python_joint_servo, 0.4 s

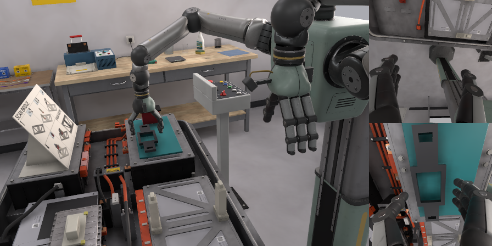R joints 109 49 -129 88 -67 14 -53, 558 -385 180, -1 1 -100, -100 -1 1, 95, tips 0 -57 145, 23 55 147, 0 55 147, -23 56 147. L joints 165 59 -123 143 -84 48 -104, 310 273 436, 0 -1 -100, 0 -100 1, 126, tips 0 76 145, 23 -74 147, 0 -74 147, -23 -74 147. Torso joints 917. Base. Camera 637 835 741, -18 -90 -41, -97 22 -6
right.servo_j([1.908, 0.862, -2.243, 1.542, -1.166, 0.236, -0.926])
right.gripper.move(0.095)
right.move_thumb(0.000, -0.057, 0.145)
right.move_index(0.023, 0.055, 0.147)
right.move_middle(0.000, 0.055, 0.147)
right.move_ring(-0.023, 0.056, 0.147)
left.servo_j([2.871, 1.038, -2.141, 2.499, -1.471, 0.832, -1.822])
left.gripper.move(0.126)
left.move_thumb(0.000, 0.076, 0.145)
left.move_index(0.023, -0.074, 0.147)
left.move_middle(0.000, -0.074, 0.147)
left.move_ring(-0.023, -0.074, 0.147)
torso.move(0.917)
base.move(0.000, 0.000, 0.000)

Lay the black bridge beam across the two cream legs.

right.servo_j([1.906, 0.859, -2.242, 1.542, -1.164, 0.232, -0.921])
right.move_index(0.023, 0.056, 0.147)
